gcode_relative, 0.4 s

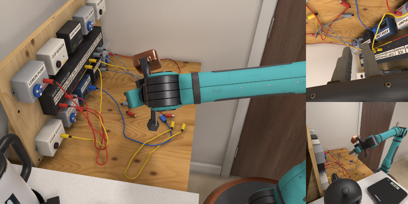R 487 -250 186, 22 -75 -63, 96 28 1, 19. Camera 555 428 738, -13 -75 -65, -98 18 -1

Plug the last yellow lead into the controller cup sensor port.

G91 G1 X-45.2 Y-5.5 Z-32.5 A-1.3 B-0.4 C-14.3 S18.8
